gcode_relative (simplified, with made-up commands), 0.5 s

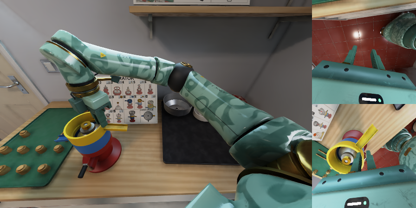R 449 -14 248, 0 0 -100, -90 -43 0, 16. L 402 412 127, 0 0 -100, -77 -64 0, 42. Base. Head -32 38. Camera 145 -44 512, 67 -42 -61, -53 -85 0

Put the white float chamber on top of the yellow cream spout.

T1 G91 G1 X12.6 Y-144.0 Z-10.3 A-0.1 B0.1 C3.1 S15.5
